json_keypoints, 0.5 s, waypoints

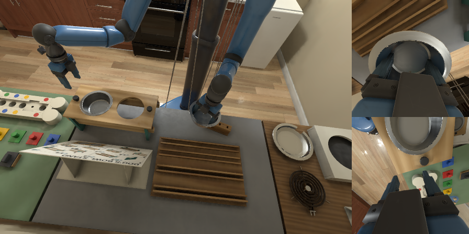R 576 -430 229, 6 0 -100, 97 22 6, 64. L 420 199 170, 7 -6 -100, -30 -95 3, 85. Base. Camera 867 208 833, -49 -16 -86, -44 90 8
{"right": {"points": [569.1, -430.3, 348.8, 535.2, -439.3, 226.5, 617.1, -420.5, 231.4]}, "left": {"points": [410.9, 205.9, 289.3, 404.1, 148.9, 171.6, 435.6, 248.8, 168.0]}, "base": [0.0, 0.0, 0.000]}

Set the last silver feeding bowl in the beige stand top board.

{"right": {"points": [569.2, -430.4, 348.7, 535.3, -439.4, 226.5, 617.2, -420.5, 231.4]}, "left": {"points": [456.3, 95.7, 314.8, 445.4, 34.2, 197.6, 491.7, 137.9, 194.0]}, "base": [0.1, 0.2, 0.000]}
